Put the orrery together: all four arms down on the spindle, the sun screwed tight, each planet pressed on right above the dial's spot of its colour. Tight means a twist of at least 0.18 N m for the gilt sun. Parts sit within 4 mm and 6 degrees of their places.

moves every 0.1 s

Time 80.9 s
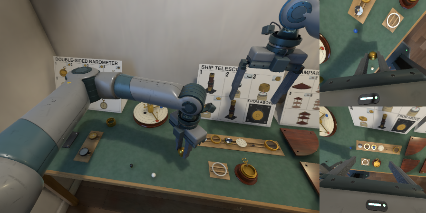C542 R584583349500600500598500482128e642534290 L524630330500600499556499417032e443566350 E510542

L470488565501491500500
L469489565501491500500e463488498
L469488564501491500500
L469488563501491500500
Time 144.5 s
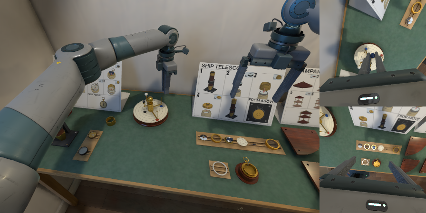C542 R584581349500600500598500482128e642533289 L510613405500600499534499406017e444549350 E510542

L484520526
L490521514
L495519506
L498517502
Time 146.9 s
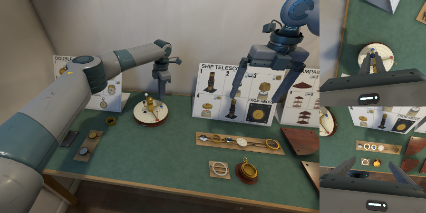C542 R584581349500600500598500482128e642533290 L506629413500600500534500406017e447557351 E510542

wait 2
L499500499
L499502499500500500515
L499502499500500500513
hold
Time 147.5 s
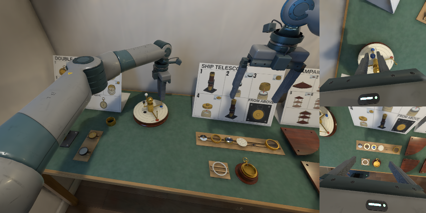C542 R584581349500600500598500482128e642533290 L506630413500600500534500406030e447558350 E510542

hold
L499497498
L499488498
L498476499
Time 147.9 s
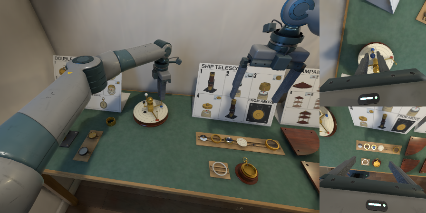C542 R584581349500600500598500482128e642533289 L506628412500600500534500406030e447557350 E510542

L491464498500497499500
L481457497501492499500
L464461496501485498500
L449468496502479497500e446486496
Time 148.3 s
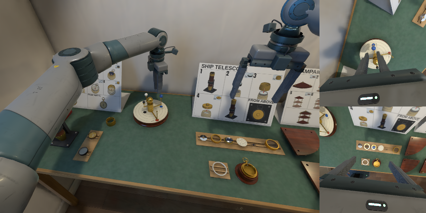C542 R584581349500600500598500482128e641533289 L499616412501600501543501410030e440552351 E510542

L437478495501474496500e437490493
L432483495502472496500
L430486494502471496500
L429487494502470497500
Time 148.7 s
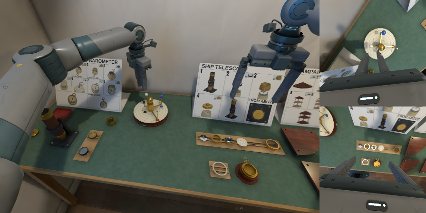C542 R584581349500600500598500482128e642533289 L478611411504600505568501427030e418548347 E510542

L428487495502470497500
L428488495503470497500e443497478
L428488495503470498500e447495476
L428488495503470498500e450496475
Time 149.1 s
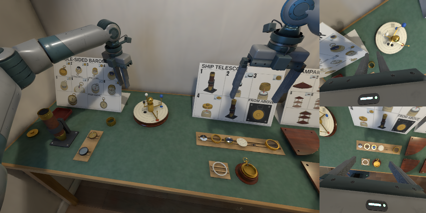C542 R584581349500600500598500482128e642533289 L458608410505599509587500450030e398548340 E510542

L428488495503470499500e455497475
L428489496504470499500e456498472
L427491495504470499500e459498472
L427492495504470500500
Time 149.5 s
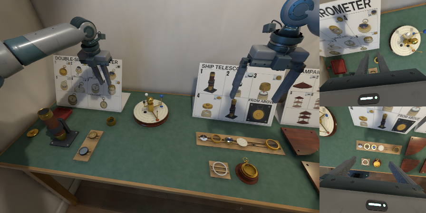C542 R584581349500600500598500482128e642533290 L435604410503599515598500481030e383546331 E510542

L427492495504470500500
L427493495504470500500
L427494494504469501500
L427495494504469501500
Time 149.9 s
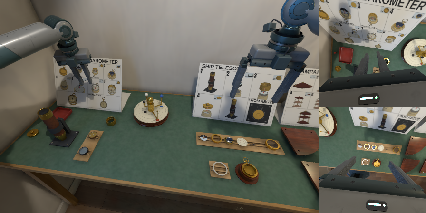C542 R584581349500600500598500482128e642533290 L412602409498598519599500515030e371547322 E510542

L427496494504469502500e479499479
L426497494504469502500e480498478
L426497494504470503500
L426498493504470503500
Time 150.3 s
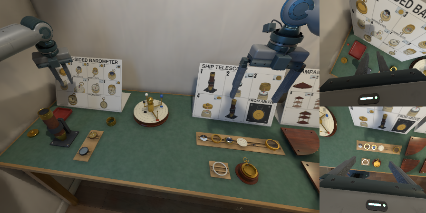C542 R584581349500600500598500482128e642533290 L385602407488597521586500551030e364547315 E510542

L426498493504470503500
L426498493504469503500
L426499493503469504500
L427501493503470504500
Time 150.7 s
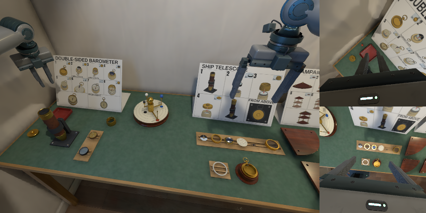C542 R585581349500600500598500482128e642533290 L364602406479596519567500574030e360548310 E510542

L431507493502471505500e502501502
L436516493502474504500e503502504
L449529494502479504500
L463541495502485503500
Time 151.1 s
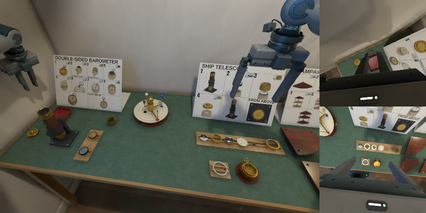C542 R585581349500600500598500482128e642533290 L342608405470595513540500592030e360548310 E510542

L479550496501491502500
L490554496
L497554497
L500552498
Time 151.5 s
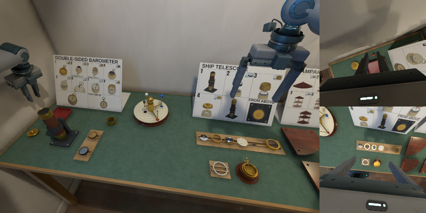C542 R585581349500600500598500482128e642533290 L338623404469594512535500594030e360554310 E510542

L501544499
L501533499
L501519499
hold
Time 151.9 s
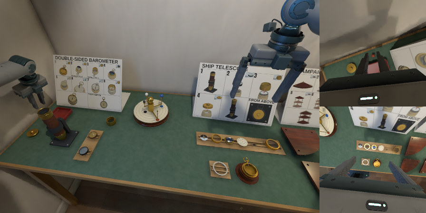C542 R585581349500600500598500482128e642533290 L337636404468594512535500594030e361559311 E510542

hold
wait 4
L502498498
hold
hold
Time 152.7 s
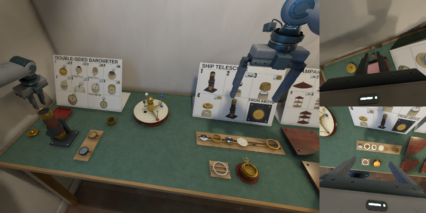C542 R585581349500600500598500482128e642533290 L338636404469594512535500594030e361560311 E510542

hold
L501506499
L502514498
L502527498e506509505
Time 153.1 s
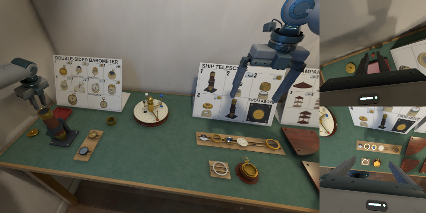C542 R585581349500600500598500482128e642533290 L338638404468594512535500594030e361560311 E510542

L502533498
L501533498
L501526498
L500517498
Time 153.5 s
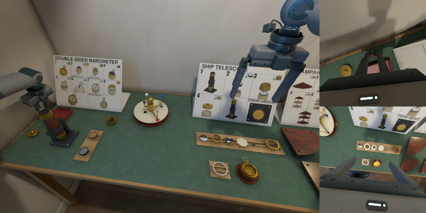C542 R585581349500600500598500482128e642533290 L338650403468594512535500594030e363564312 E510542

L500510498
L501506499
L501504499
hold
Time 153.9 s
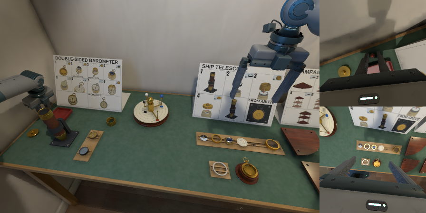C542 R585581349500600500598500482128e642533290 L338653403468594512535500594030e363566313 E510542

hold
hold
L501498499500500501470
hold
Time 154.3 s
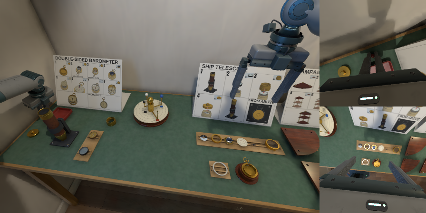C542 R585581349500600500598500482128e642533290 L338653403468594512535500594014e363566313 E510542

hold
hold
L501493499
L501484499
L501471499
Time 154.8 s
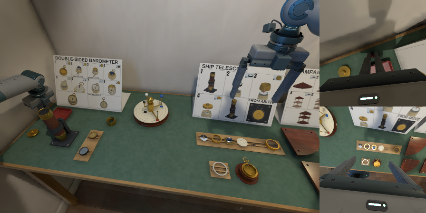C542 R585581349500600500598500482128e642533290 L338652403468594512535500594014e363566313 E510542

L500459498
L500456498
L500461499
L501473499
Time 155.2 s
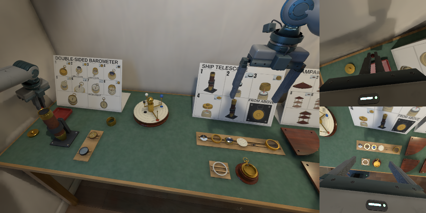C542 R585581349500600500598500482128e642533290 L338639403468594512535500594014e361561311 E510542

hold
hold
hold
hold
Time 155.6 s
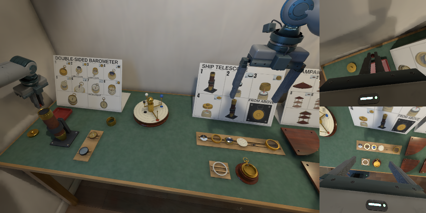C542 R585581349500600500598500482128e642533290 L338636403468594512535500594014e361560311 E510542

L511495501500504500500e502496503
L523493505500508500500
L540489510500515500500
L555486514500520500500
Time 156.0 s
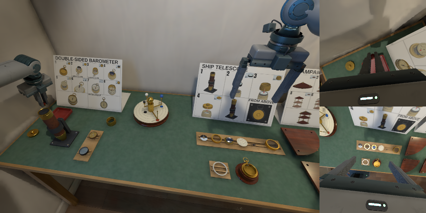C542 R585581349500600500598500482128e642533290 L346634406469594515544500590014e361559311 E510542

L564483517500524499500
L569483518500525499500
L570483518500525499500e512494515
L571483518500526499500e514493517
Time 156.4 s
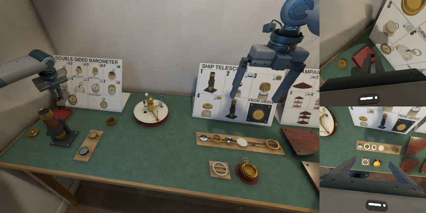C542 R585581349500600500598500482128e642533290 L367629411475594523567500574014e362557313 E510542

L571481518500526500500e516493518
L571481518500526500500e519494521
L571481518500526500500e520494521
L570481517500526500500
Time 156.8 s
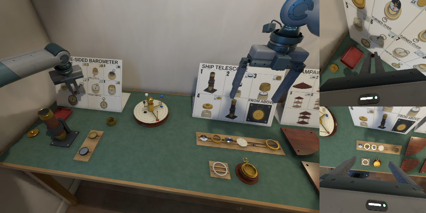C542 R584581349500600500598500482128e642533290 L389624417482594529585500552014e367555319 E510542

L571483514500526499500
L572483511500526499500
L573484505500527499500
L574486500500528500500e519496517
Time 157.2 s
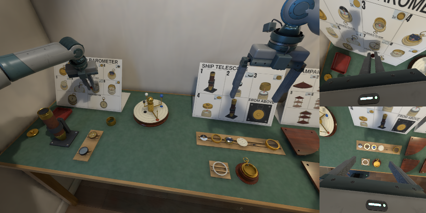C542 R584581349500600500598500482128e642533290 L412618421491594533597500525014e374553324 E510542

L574487495501528500500e520494516
L573489490501528500500
L572492484500528499500
L571494479500528499500
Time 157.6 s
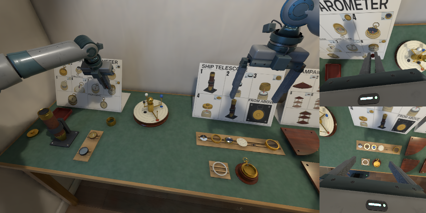C542 R584581349500600500598500482128e642533290 L435616418502594534600500494014e378552329 E510542

L571497474500527499500
Re499502502 L569498470500527500500e517500512
L568499468500527500500e517500512
L567499467499527500500e521499514
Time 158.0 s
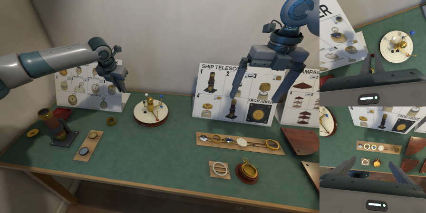C542 R584581349500600500598500482128e642533290 L457616408512594532594501465014e383552332 E510542

L567500466499526500500e521502514
L567499465499526499500e526502516
L566498465500526499500e526503516
L565499465500527499500e529503517
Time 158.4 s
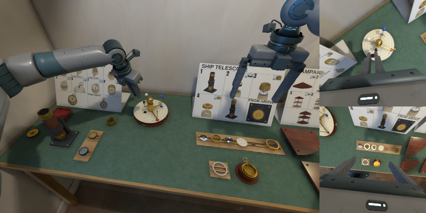C542 R584581349500600500598500482128e642533290 L476615399519594528582500442014e390552336 E510542

L563501467500526500500e531503517
L559504469500524500500e531504516
L549509473500520500500
L538513479500515499500
